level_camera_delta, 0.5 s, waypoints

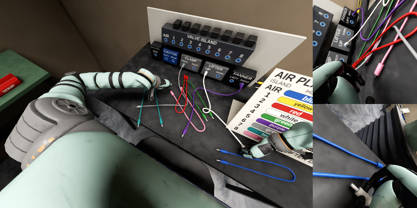R 366 524 55, -5 96 26, -86 9 -50, 2, tips 16 29 90, 16 48 92, 5 38 53. L 18 490 377, -7 95 31, -93 5 -35, 14, tips 14 -21 90, 14 -59 91, 5 -36 62. Base. Head 30 56. Camera 535, -4 87 49, 100 5 0

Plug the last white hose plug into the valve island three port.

R500500500500500500498t503517489i503485491m500500500 L552519501504493501500t500500500i500501500m500500500 B500500500
